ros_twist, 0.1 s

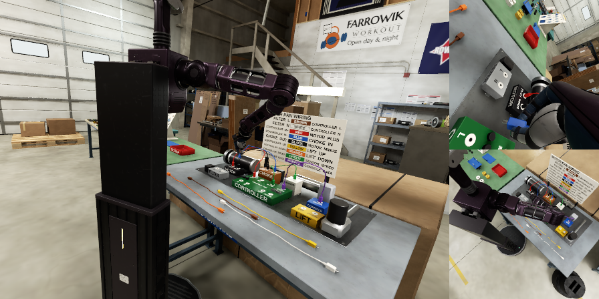R 342 -272 183, 21 -19 -96, 66 75 0, 2, tips 14 30 105, 13 51 105, 5 38 54, -8 36 48, -18 35 43. Base. Camera -684 -568 463, 91 34 -24, 37 -93 8

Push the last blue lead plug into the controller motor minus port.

twist: {linear: {x: 0.093, y: -0.142, z: 0.020}, angular: {x: -0.44, y: -0.43, z: -0.17}}
gripper: {position: 0.000}
thumb: {thumb_x: 0.000, thumb_y: 0.000, thumb_z: 0.000}
index: {index_x: 0.000, index_y: 0.000, index_z: 0.000}
middle: {middle_x: 0.000, middle_y: 0.000, middle_z: 0.014}
ring: {ring_x: 0.000, ring_y: 0.000, ring_z: 0.000}
little: {little_x: 0.000, little_y: 0.000, little_z: 0.000}
cmd_vel: {linear: {x: 0.000, y: 0.000}, angular: {z: 0.00}}
